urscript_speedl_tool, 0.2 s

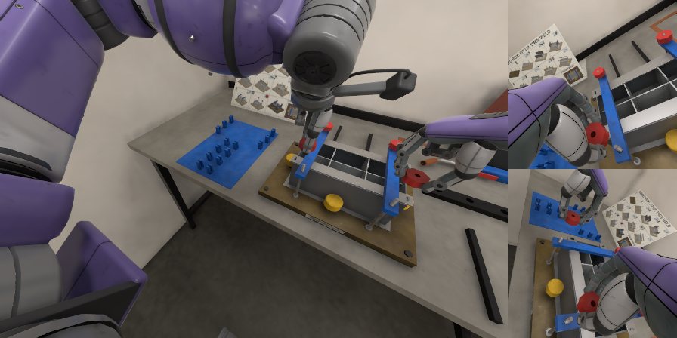R 285 225 203, 0 100 0, -44 0 90, 27, tips 17 26 124, 24 66 126, 7 69 126, -10 43 56. L 118 224 302, 0 100 0, -33 0 -94, 27, tips 15 -25 125, 24 -67 125, 6 -68 125, -10 -43 55. Base. Camera 436, 0 71 70, 100 0 0

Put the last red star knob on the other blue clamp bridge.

speedl(in_tool([-0.005, -0.024, 0.099, 0.00, 0.00, -0.04]), a=5) # right
rq_move(223) # right
set_thumb([0.000, 0.000, 0.000]) # right
set_index([0.000, 0.000, 0.000]) # right
set_middle([0.000, 0.000, 0.000]) # right
set_ring([0.000, 0.000, 0.000]) # right
speedl(in_tool([0.023, 0.010, 0.102, 0.00, 0.00, 0.00]), a=5) # left
rq_move(221) # left
set_thumb([0.000, 0.000, 0.000]) # left
set_index([0.000, 0.000, 0.000]) # left
set_middle([0.000, 0.000, 0.000]) # left
set_ring([0.000, 0.000, 0.000]) # left
set_base([0.000, 0.000, 0.00])
